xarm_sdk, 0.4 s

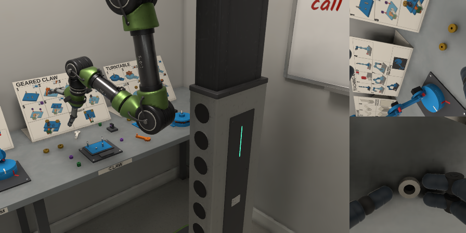R 353 -602 3, 1 0 -100, -37 93 -1, 32, tips 0 -25 130, 12 24 130, -12 24 130. L 464 341 232, 80 21 -56, -54 -14 -83, 126, tips 0 75 145, 12 -74 147, -12 -74 147. Base. Camera -733 751 692, 70 -59 -39, -65 -76 -1
right.set_servo_cartesian([352.6, -602.2, 2.5, -179.7, 0.2, -158.0])
right.set_gripper_position(214)
right.move_thumb(0.0, -25.1, 129.7)
right.move_index(11.5, 23.6, 130.3)
right.move_middle(-11.5, 23.9, 130.5)
left.set_servo_cartesian([464.1, 340.5, 232.1, -123.9, 0.1, -75.2])
left.set_gripper_position(850)
left.move_thumb(0.0, 75.2, 145.4)
left.move_index(11.5, -74.1, 146.5)
left.move_middle(-11.5, -74.1, 146.5)
base.move(0.0, 0.0, 0.0)

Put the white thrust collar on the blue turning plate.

right.set_servo_cartesian([352.2, -603.1, 0.7, -179.7, 0.2, -158.0])
right.set_gripper_position(212)
right.move_thumb(0.0, -25.1, 130.1)
right.move_index(11.5, 23.7, 130.4)
right.move_middle(-11.5, 24.0, 130.6)
left.set_servo_cartesian([464.2, 340.4, 232.1, -123.9, 0.0, -75.2])
base.move(-0.2, 0.0, 0.0)
